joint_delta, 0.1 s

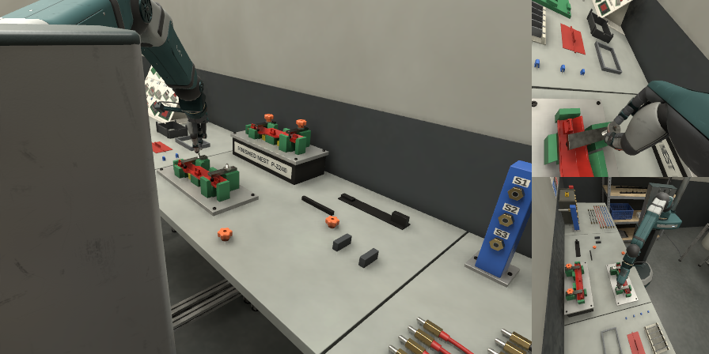R joints 39 65 60 19 0, 650 -463 82, 0 0 -100, 77 -63 0, 8, tips 16 30 124, 16 62 125, 6 45 62. Torso joints 736. Base. Camera -302 -76 445, 75 -51 -42, -55 -83 3

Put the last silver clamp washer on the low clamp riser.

R500502504492501492t501507498i501493498m500500500
